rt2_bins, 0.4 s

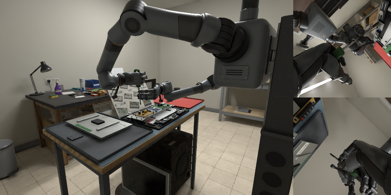R 499 200 182, 56 83 -5, -83 56 -3, 0, tips 17 37 124, 24 52 125, 6 54 124, -13 53 121. L 530 158 275, 40 -91 2, 91 40 -7, 33, tips 16 6 124, 23 -41 113, 6 -47 108, -13 -44 108. Base. Camera -131 809 370, 67 -71 -22, -73 -69 -1

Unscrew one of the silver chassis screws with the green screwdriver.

0 128 128 128 128 128 128 255 128 128 128 128 128 128 128 128 128 128 128 128 128 128 128 128 128 128 184 128 128 128 128 132 124 128 132 123 128 133 124 128 128 128
